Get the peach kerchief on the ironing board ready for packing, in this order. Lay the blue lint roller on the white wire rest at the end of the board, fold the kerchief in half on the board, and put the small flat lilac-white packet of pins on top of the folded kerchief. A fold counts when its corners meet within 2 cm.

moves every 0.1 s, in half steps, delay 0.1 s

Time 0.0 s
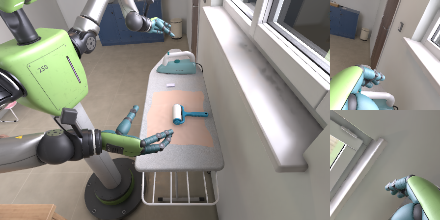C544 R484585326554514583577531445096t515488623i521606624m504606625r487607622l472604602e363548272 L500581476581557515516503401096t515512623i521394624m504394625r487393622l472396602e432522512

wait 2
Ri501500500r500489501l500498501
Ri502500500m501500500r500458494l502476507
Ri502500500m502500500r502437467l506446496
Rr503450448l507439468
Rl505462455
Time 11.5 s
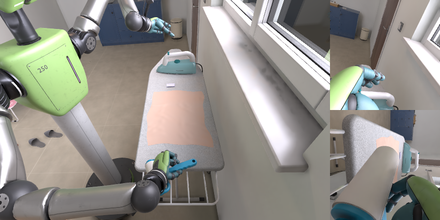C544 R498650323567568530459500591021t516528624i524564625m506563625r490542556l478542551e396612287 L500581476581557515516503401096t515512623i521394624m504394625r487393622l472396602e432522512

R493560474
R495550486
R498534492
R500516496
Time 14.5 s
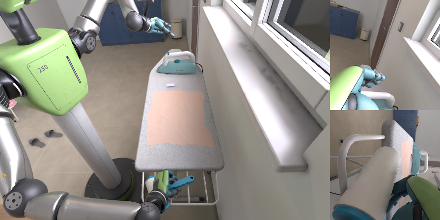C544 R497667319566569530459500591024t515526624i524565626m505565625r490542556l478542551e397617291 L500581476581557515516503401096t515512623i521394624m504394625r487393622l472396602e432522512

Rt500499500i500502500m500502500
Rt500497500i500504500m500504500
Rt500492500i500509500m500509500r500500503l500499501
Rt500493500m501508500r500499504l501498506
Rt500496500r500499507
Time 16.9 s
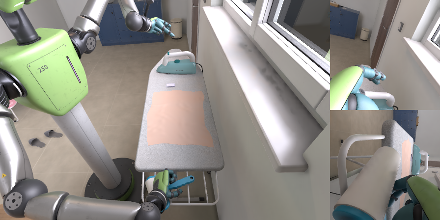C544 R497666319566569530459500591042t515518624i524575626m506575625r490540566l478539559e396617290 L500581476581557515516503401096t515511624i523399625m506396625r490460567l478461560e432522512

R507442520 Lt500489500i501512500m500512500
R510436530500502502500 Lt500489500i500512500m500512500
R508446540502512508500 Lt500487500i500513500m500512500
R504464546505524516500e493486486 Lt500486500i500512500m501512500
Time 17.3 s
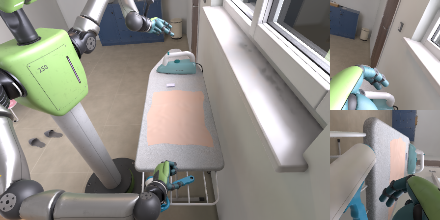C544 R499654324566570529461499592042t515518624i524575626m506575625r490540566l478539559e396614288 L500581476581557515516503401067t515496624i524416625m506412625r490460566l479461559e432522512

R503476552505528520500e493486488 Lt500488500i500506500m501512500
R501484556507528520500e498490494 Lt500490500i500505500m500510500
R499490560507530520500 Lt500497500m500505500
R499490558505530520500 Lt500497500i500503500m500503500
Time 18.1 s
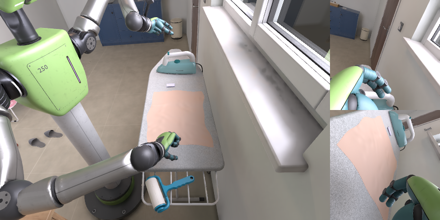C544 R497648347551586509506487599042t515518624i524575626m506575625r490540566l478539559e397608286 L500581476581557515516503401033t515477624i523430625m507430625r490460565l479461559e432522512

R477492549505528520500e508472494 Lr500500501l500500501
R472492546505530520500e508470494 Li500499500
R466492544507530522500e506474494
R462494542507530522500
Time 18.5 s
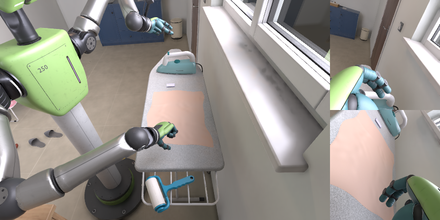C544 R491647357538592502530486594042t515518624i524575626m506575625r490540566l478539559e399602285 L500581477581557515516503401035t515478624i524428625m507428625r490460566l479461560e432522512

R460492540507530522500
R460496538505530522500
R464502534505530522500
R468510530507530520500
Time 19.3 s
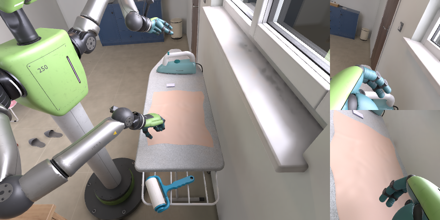C544 R476651370509600500570494571042t515518624i524575626m506575625r490540566l478539559e401605287 L500581476581557515516503401035t515478624i524428625m507428625r490460566l479461560e432522512

R494524500503514510500
R496518500502508506500
R498508500500504504500
hold
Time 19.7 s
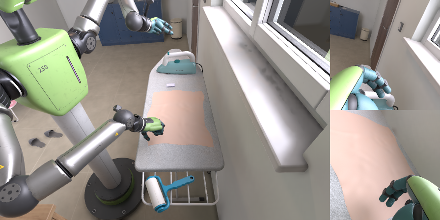C544 R474656370502600501577498563042t515518624i524575626m506575625r490540566l478539559e401607288 L500581476581557515516503401035t515478624i524428625m507428625r490460566l479461560e432522512

hold
hold
L500502500
L496508502496498502500
L492518506492496508500e492502506
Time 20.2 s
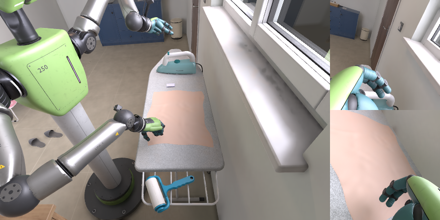C544 R474656370501600501578499563042t515518624i524575626m506575625r490540566l478539559e401607288 L499582477581557515516502401035t515478624i524428625m507428625r490460566l479461560e432522512

L489528511487496513500e488500509
L483538513483494515500e485502513
L475550513477490519500e483506517
L469558512469488524500e481508521
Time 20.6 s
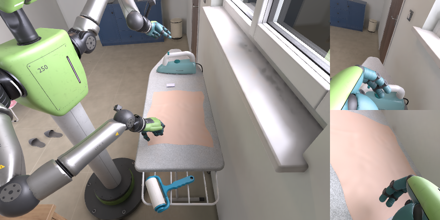C544 R474656370501600501577498563042t515518624i524575626m506575625r490540566l478539559e401607288 L495590479573567510522491403035t515478624i524428625m507428625r490460566l479461560e429523515

L460564506463484526500e475512525
L454568498457482526500e475514525
L447572489449480529500e472516530
L443570477443476529500e470520530
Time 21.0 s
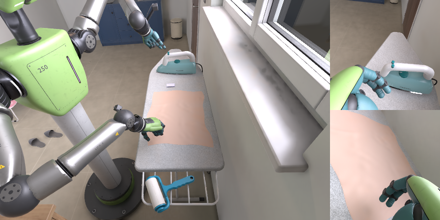C544 R474656370501600501577498563042t515518624i524575626m506575625r490540566l478539559e401607288 L485606478558581495538467414035t515478624i524428625m507428625r490460566l479461560e424526521

L440564463437472529500e470524532
L443554447431466528500e470528534
L448542435427462528500e470532534
L458528424423456526500e472536534
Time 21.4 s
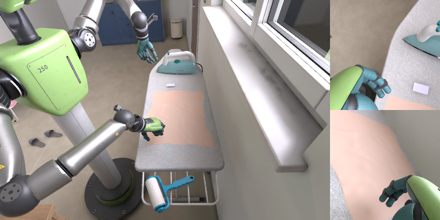C544 R474656370501600501577498563042t515518624i524575626m506575625r490540566l478539559e401607288 L473618467547582466565442451035t515478624i524428625m507428625r490460566l479461560e417532527

L470510417421450524500e472540534
L486494417421444524500e474544531
L504482422421440524500e478548531
L522472433423436524500e480550529
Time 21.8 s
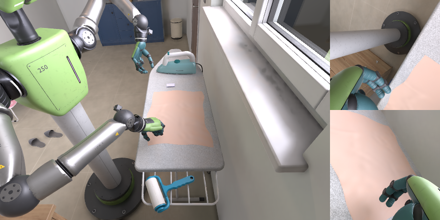C544 R474656370501600501577498563042t515518624i524575626m506575625r490540566l478539559e401607288 L470617448554562443582445518035t515478624i524428625m507428625r490460566l479461560e412540534

L537468448429432526500e483550527
L550470465433428530500e487552523
L559480485440426533500
L562494503446426537500
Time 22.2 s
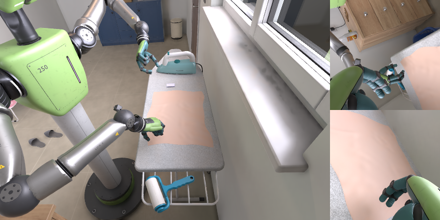C544 R474656370501600501577498563042t515518624i524575626m506575625r490540566l478539559e401607288 L479611441571548448566480572035t515478624i524428625m507428625r490460566l479461560e409548538

L561510515454428540500
L555526525462430544500
L544544532470434548500
L530558532477438551500
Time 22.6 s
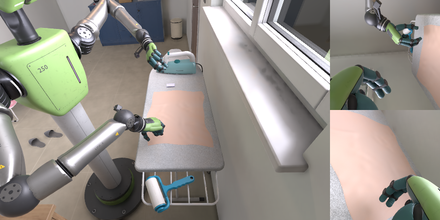C544 R474656370501600501577498563042t515518624i524575626m506575625r490540566l478539559e401607288 L492617448575562475512525596035t515478624i524428625m507428625r490460566l479461560e409561542

L516570531481444553500e508538504
L499576528487450553500e508538504
L485576523491458553500e510532501
L477574517495464550500e512526499
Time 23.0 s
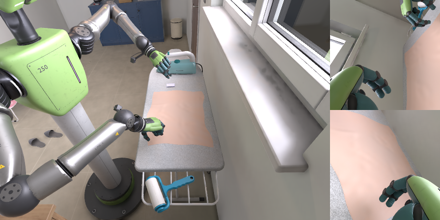C544 R474656370501600501577499563042t515518624i524575626m506575625r490540566l478539559e401607288 L493632454555583490469532589035t515478624i524428625m507428625r490460566l479461560e411567542

L469570514499468548500e514524499
L462562510500474544500e512520499
L460552506500480540500e512518497
L462544504502484536500e512514497
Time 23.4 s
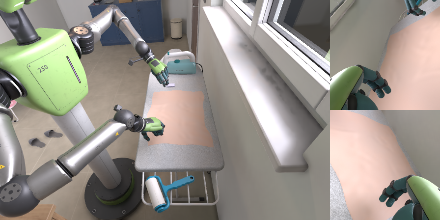C544 R474656370501600501577499563042t515518624i524575626m506575625r490540566l478539559e401607288 L483648457521598497438516577035t515478624i524428625m507428625r490460566l479461560e414573542

L466534502502488530500e510512497
L470526500501492524500e508508498
L478518501503494516500e506506498
L486512501503496510500
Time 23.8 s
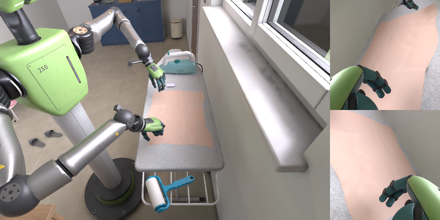C544 R474656370501600501577499563042t515518624i524575626m506575625r490540566l478539559e401607288 L476655457503600499431503572035t515478624i524428625m507428625r490460566l479461560e416575542

hold
L500500500500500502500
hold
hold
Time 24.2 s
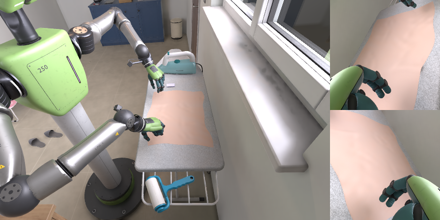C544 R474656370501600501577499563042t515518624i524575626m506575625r490540566l478539559e401607288 L475655457501600499431501572035t515478624i524428625m507428625r490460566l479461560e416575542

R498510500t500501500i500498500m500499500 L498512504
R494518500t500503500 L498524508
R494522500t500511498i499494499m500495499r500500499l501500499 L499528510
R494518500t500502500i500499500m500499500r499500500l501500500 L498522508
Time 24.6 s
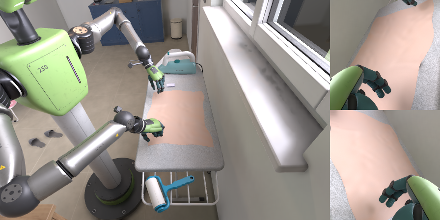C544 R473659370501600501577499563039t515520624i524573625m506574625r490540566l478539559e400608288 L475658458501600499431501572035t515478624i524428625m507428625r490460566l479461560e416575541

R496512500t500508498i499495499m500495499r500500499l500500499 L500512506
Rt500497501i500501501m500501501r500500501l500500501 L500504502
R500500500i500501500
hold
hold
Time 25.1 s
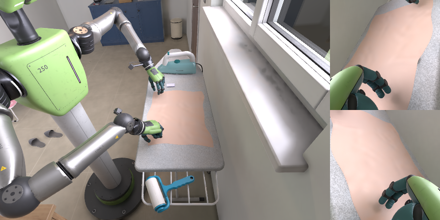C544 R473661371501600501578499563035t515522624i523572625m506572626r490540566l479539560e400609288 L475661459501600499431501572035t515478624i524428625m507428625r490460566l479461560e417575541

L500502500
L500504500
L500506500
hold
L500504500
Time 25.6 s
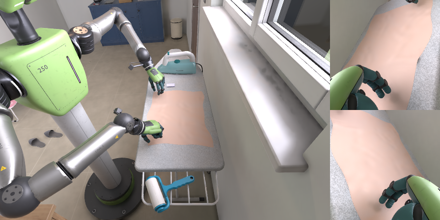C544 R473661371501600501577499563035t515522625i523572625m506572626r490540566l479539560e400609288 L475662459501600499431501572035t515478624i524428625m507428625r490460566l479461560e417576541

L500504500
L500506498
hold
L500504500
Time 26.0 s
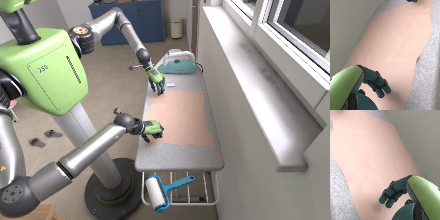C544 R473661371501600501577499563035t515522625i523572625m506572626r490540566l479539560e400609288 L475663459501600499431501572035t515478624i524428625m507428625r490460566l479461560e418576541

L500504502
L500504500
L500504500
L500506500
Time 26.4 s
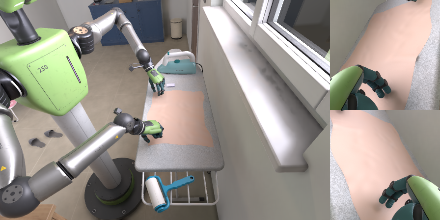C544 R473661371501600501577499563035t515522625i523572625m506572626r490540566l479539560e400609288 L475663459501600499431501572035t515478624i524428625m507428625r490460566l479461560e418576541

L500506500
L500504500
L500500500
hold
hold
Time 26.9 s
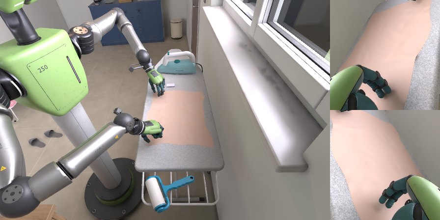C544 R473661371501600501577499563035t515522625i523572625m506572626r490540566l479539560e400609288 L475664459501600499431501572035t515478624i524428625m507428625r490460566l479461560e419576541

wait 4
R500502500
R500504500 Lt500501500
R500504500
R500504500
R500506500
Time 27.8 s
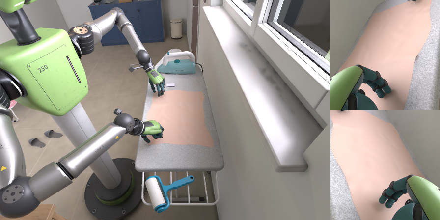C544 R473661371501600501577498563035t515522625i523572625m506572626r490540566l479539560e400609289 L475664459501600499431501572036t515479624i524428625m507428625r490460566l479461560e419576541

R500506500
R500504500
R500504500
R500506500
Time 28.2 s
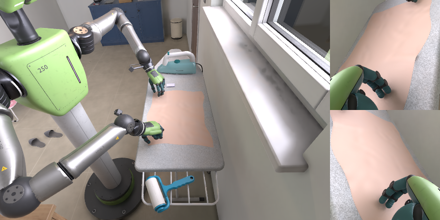C544 R473662370501600501577499563035t515522625i523572625m506572626r490540566l479539560e399610289 L475664459501600499431501572036t515479624i524428625m507428625r490460566l479461560e419576541

hold
R500504502
R500504502
R500506500
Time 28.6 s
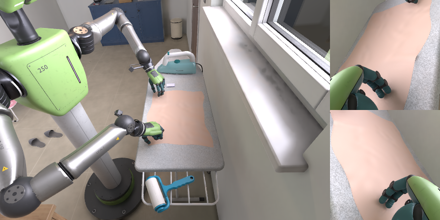C544 R473663371501600501577499563035t515522624i523572625m506572626r490540566l479539560e399610289 L475664459501600499431501572036t515479624i524428625m507428625r490460566l479461560e419576541

R500500500
hold
Rt500499500
Lt500499500
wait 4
R498502500
hold
Lt500501500
